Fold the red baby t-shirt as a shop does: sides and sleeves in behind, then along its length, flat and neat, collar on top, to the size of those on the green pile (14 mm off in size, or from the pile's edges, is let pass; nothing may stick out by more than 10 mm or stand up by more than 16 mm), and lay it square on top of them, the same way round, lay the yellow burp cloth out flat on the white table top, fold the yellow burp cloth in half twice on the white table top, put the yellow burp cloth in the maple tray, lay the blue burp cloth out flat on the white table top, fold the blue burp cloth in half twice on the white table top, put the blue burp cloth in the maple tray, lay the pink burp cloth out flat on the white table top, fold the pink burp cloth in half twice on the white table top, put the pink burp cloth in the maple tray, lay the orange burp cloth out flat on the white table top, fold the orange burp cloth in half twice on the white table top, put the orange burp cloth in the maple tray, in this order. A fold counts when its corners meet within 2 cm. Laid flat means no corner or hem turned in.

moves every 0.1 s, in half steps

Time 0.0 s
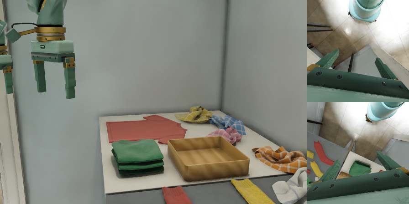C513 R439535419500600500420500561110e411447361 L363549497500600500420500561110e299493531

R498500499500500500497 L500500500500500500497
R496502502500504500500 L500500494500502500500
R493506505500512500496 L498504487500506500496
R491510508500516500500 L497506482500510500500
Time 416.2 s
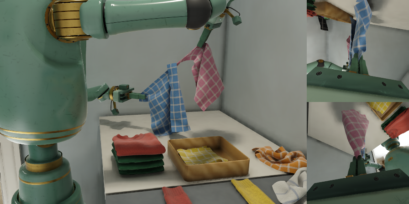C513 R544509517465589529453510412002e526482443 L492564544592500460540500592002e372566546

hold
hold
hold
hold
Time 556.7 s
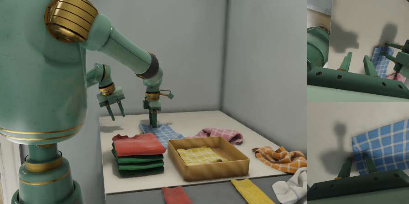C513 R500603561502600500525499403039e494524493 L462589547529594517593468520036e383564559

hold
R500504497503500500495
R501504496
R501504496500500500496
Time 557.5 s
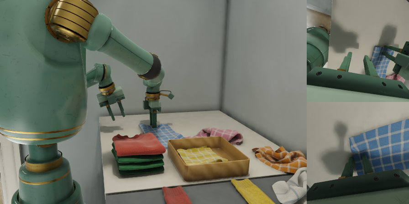C513 R501603560502600500525500403021e495525491 L462589547529594517593468520036e383564559

R502504494
R501504493500500500496
R502504491
R501504493500500500496
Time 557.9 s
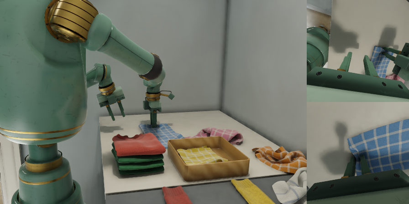C513 R501603559502600501525500403016e496525490 L462589547529594517593468520036e383564559

R501504493
R502504494500500500497
R502504491
R502504491500500500497
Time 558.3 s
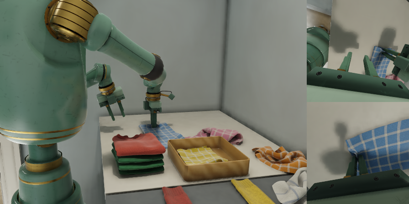C513 R501603558502600501524500403003e497525489 L462589547529594517593468520036e383564559

hold
R501504496
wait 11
R501502496
hold
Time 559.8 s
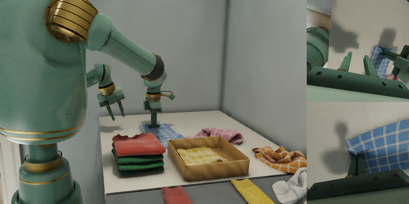C513 R501603557502600501524500403003e498525488 L462589547529594517593468520036e383564559

R500504497
hold
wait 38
R500494497
R500486497
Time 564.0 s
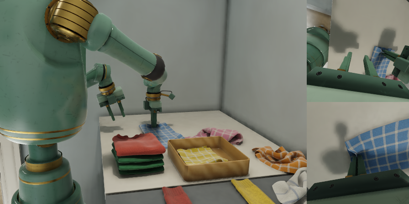C513 R501602557502600501524500403003e499525488 L462589547529594517593468520036e383564559

R501480498
R498478499
R498480499
R499484502
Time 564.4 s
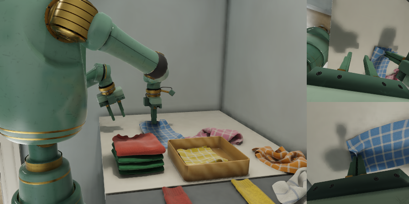C513 R501598557502600501524500403003e501523487 L462589547529594517593468520036e383564559

R493492502
R486496504
R486500504
R489502504
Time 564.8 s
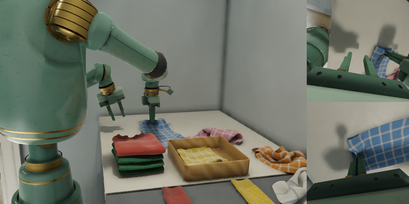C513 R499597558502600501524500403003e500523488 L462589547529594517593468520036e383564559

R495508503
R500514500
R501516498
R501514498
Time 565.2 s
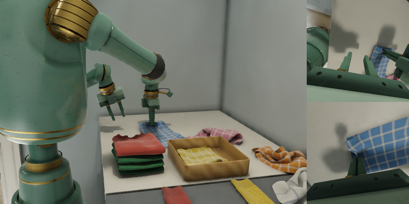C513 R499600558502600501525500403003e499524488 L462589547529594517593468520036e383564559

R500508500
hold
R500500500
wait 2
R500502500
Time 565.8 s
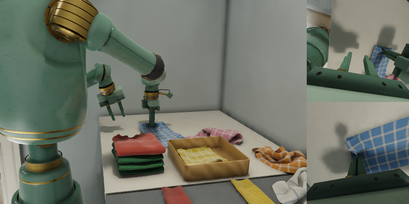C513 R499601558502600501524500403003e498525489 L462589547529594517593468520036e383564559

hold
R498502499
R498502499498500499511
R499500502
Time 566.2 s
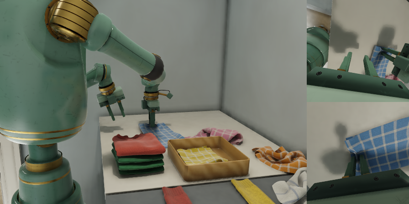C513 R499602558502600500524499403014e498525489 L462589547529594517593468520036e383564559

R498500506497500497511
R499500507497500497500
R499500510497500497509
R497498513496500499500
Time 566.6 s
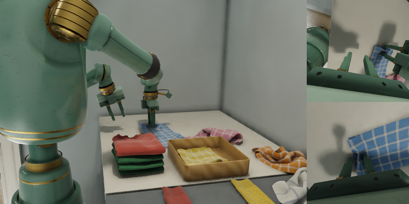C513 R499602560504600498524497403034e495525492 L462589547529594517593468520036e383564559

R497498513496500499507
R497500513497500497500
R497500510
hold
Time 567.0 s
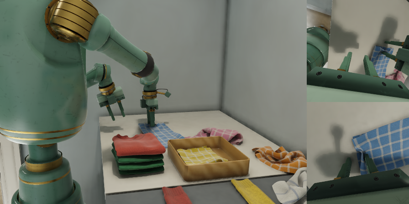C513 R498602563504600495524494403041e489524497 L462589547529594517593468520036e383564559

hold
R500498500
hold
R500498500
R500494497
R500490494499498502500
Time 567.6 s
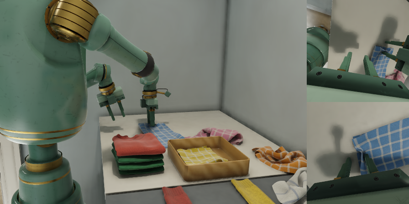C513 R498601563505600495524494403041e490524497 L462589547529594517593468520036e383564559

R501492493
R502494491500500503500
R503498490
R506502490
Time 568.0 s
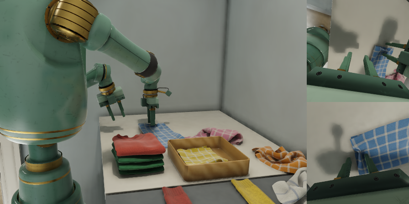C513 R499600561503600495525495403041e493524494 L462589547529594517593468520036e383564559

R504502493
hold
hold
hold
R498506499
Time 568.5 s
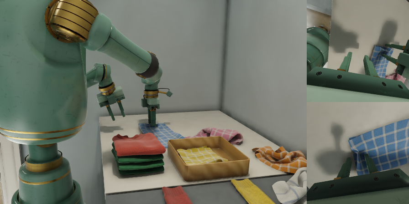C513 R499601560503600495525495403041e493524494 L462589547529594517593468520036e383564559

R498510499
R498512499
R497512500501500498500
R497508500
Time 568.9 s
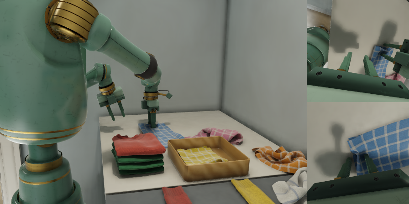C513 R499603560504600496525495403040e492525494 L462589547529594517593468520036e383564559

hold
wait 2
R498504499
hold
hold
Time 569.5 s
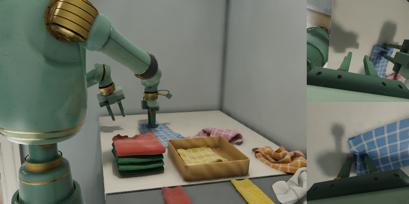C513 R499603560504600496525495403040e493525494 L462589547529594517593468520036e383564559

R498502499498500499496
hold
R500504494500500500495
R501504493
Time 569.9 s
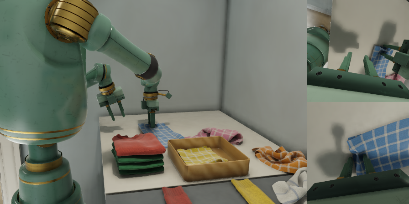C513 R499603560504600496525496403031e493525493 L462589547529594517593468520036e383564559

R502502491497500500495
R502502491
R501504493500500500496
R502504491
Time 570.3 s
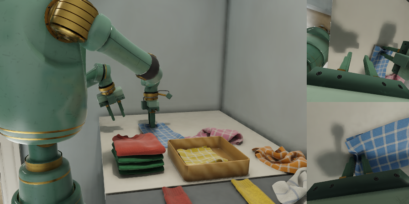C513 R499603559503600496525495403023e494525492 L462589547529594517593468520036e383564559

R502504491500500500495
R501504493
R502504494498500499495
R504504493
